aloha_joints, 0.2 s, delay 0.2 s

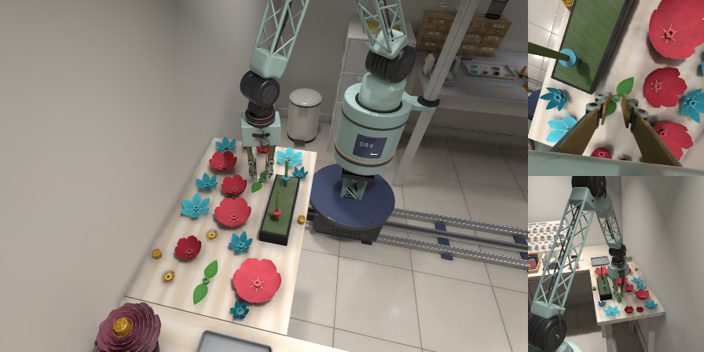R joints 39 35 121 0 24 -55, 528 -400 27, 0 0 -100, 28 -96 0, 29. Torso joints 22. Base. Camera 1278 -208 788, -69 -17 -70, -23 97 0
[0.677, 0.607, 2.119, 0.001, 0.415, -0.961, 0.17, 0.022, 0.000, 0.000, 0.000]

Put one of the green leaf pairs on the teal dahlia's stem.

[0.677, 0.610, 2.119, 0.001, 0.410, -0.962, 0.11, 0.021, 0.000, 0.000, 0.000]
